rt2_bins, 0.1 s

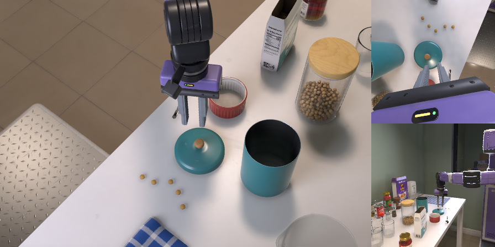R 357 -571 87, -6 -6 -100, -48 88 -2, 25. Camera -52 -920 891, 40 37 -84, 63 -78 -4

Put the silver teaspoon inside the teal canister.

0 133 135 128 134 115 123 196
